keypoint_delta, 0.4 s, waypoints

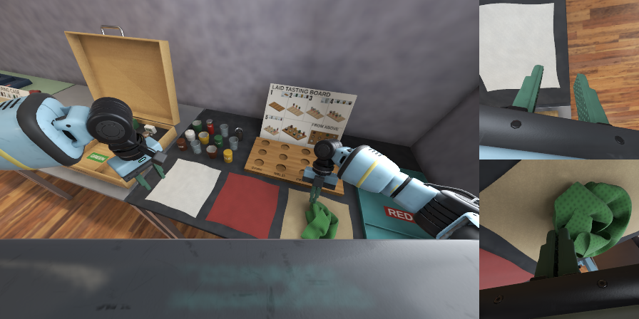R 289 575 296, -8 89 -45, 85 -18 -49, 2. L -254 396 266, 0 100 -1, -59 -1 -81, 39. Base. Head 0 49. Camera 1437, 0 75 66, 100 0 0

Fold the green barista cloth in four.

R482428479505505509498509515 L500500500 B500500500
